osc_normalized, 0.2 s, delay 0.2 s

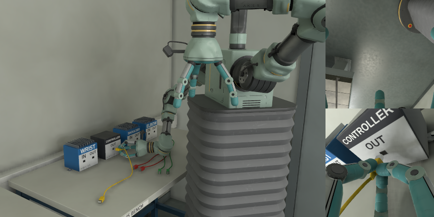R 459 -436 51, 94 -33 -11, -22 -30 -93, 3, tips 0 -13 145, 2 2 141, -9 9 145. L 299 413 484, 0 0 -100, 0 -100 0, 142, tips 0 82 147, 71 -41 147, -71 -41 147. Base. Camera 537 1131 627, -19 -96 -22, -98 19 1

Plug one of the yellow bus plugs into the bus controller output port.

[0.000, -0.003, 0.001, -0.002, 0.001, -0.004, 1.00, 0.000, 0.000, 0.000, 0.000, 0.000, 0.000, -0.001, -0.006, 0.000, 0.000, 0.000, 0.000, 0.000, 0.000, 0.000, -1.00, 0.000, 0.000, 0.000, 0.000, 0.000, 0.000, 0.000, 0.000, 0.000, 0.000, 0.000, 0.000]
